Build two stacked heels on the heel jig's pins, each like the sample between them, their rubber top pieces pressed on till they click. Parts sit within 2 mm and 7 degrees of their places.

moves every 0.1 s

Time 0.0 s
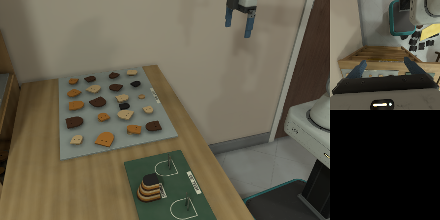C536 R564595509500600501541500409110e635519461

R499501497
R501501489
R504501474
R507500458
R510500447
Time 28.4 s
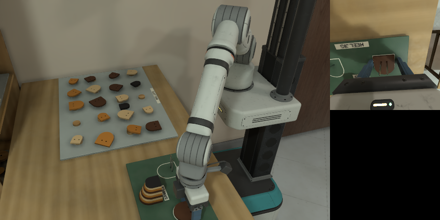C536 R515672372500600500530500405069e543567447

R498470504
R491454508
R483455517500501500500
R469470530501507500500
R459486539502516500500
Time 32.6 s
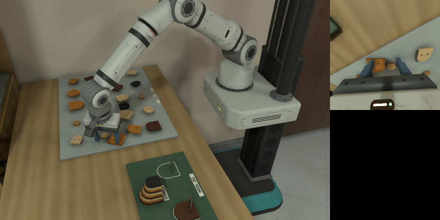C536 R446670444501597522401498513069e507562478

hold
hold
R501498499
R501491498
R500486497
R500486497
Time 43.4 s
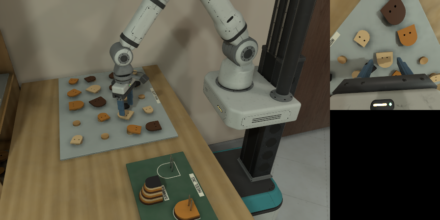C536 R460664482500600500470500405068e518538506

R502515500
R502516500
R501512500
R500506500
hold
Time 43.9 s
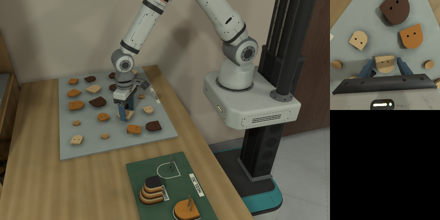C536 R460670482500600500469500405068e515541505

hold
R500500500500500500475
R500500500
hold
hold
hold
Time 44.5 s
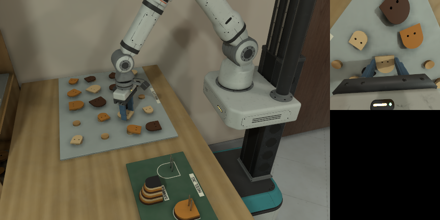C536 R460670482500600500469500405054e515541504

hold
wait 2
R501486499
R502471496
R507459486500499501500
R513457473500497500500
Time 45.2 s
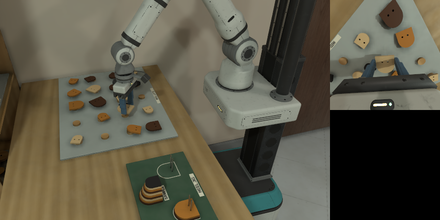C536 R462660480500600500469499405054e522536506

R520463459500494500500
R525472450500492499500
R528482444500490499500
R529488442500489500500
R530494441500489500500
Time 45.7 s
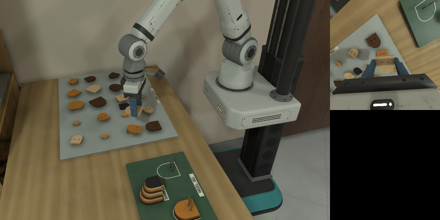C536 R475646454499600501485500401054e534532498

R530497441499489499500
R530500441499488499500
R530500441499488500500
R530501441500488500500
R530501441500489499500
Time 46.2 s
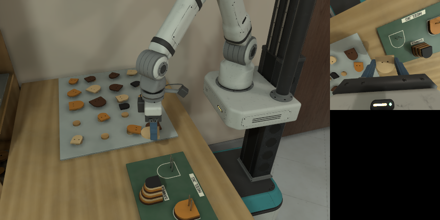C536 R491645422499600501506501400054e538536483

R529501441499489499500
R530501441499488500500
R530501441499489500500
R529501442499490500500
R527500447499493500500
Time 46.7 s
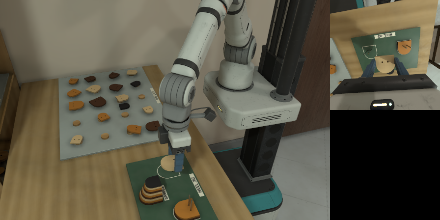C536 R506645391500600500526500403054e543547465

R524500453500496500500
R518500464
R512501475499499499500
R506500488
hold
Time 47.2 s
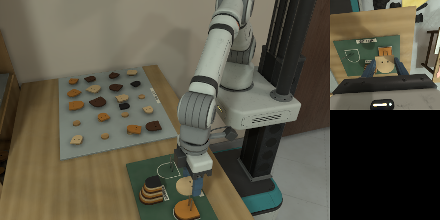C536 R515645374500600500530500405054e545556455

R500499500
hold
hold
hold
R499511500
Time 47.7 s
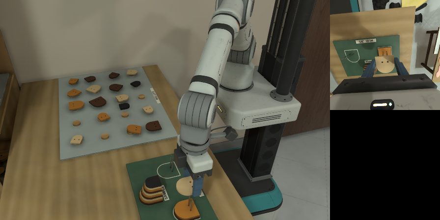C536 R515645373500600500530500405054e545556455

R499522500
R500526500500499500500
R500522500
R501515500
R500512500
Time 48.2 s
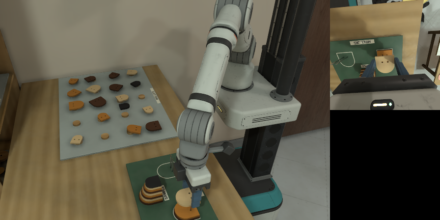C536 R515657373500600500531500405054e544559452

R500512500
R500515501
R500520500500500501500
R500522500
R500519500
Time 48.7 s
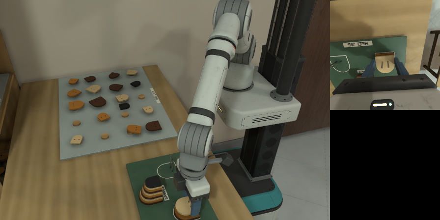C536 R515666373500600500531500405054e544563450

R500512501
R500506501
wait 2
R500502500500500500514
R500502500500500500512
hold
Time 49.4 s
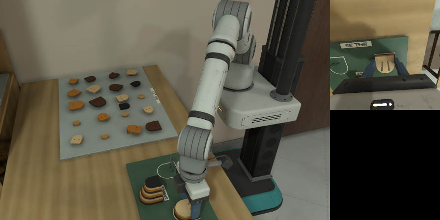C536 R515668373500600500531500405059e543564449

hold
hold
hold
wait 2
R500481500
R499464503
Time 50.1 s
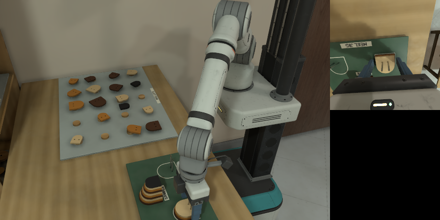C536 R515666373500600500531500405066e544563450

R495458520
R489465539
R484478553
R482491561
R481498564
